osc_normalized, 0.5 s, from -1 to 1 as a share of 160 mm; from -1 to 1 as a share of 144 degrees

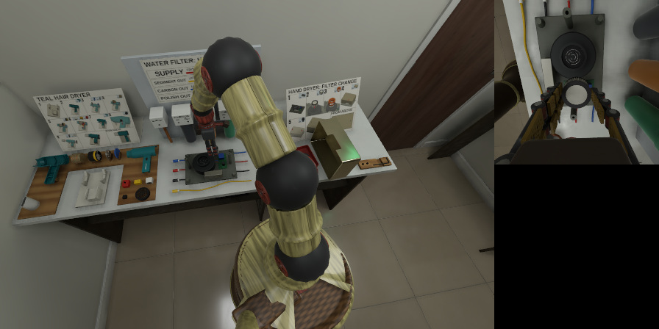R 628 -15 151, 0 -1 -100, 92 -39 0, 51. Head -32 59. Camera 38 156 990, 44 -27 -86, -52 -85 0

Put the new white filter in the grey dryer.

[0.105, 0.333, -0.193, -0.001, 0.000, 0.000, 0.37, 0.000, 0.000]
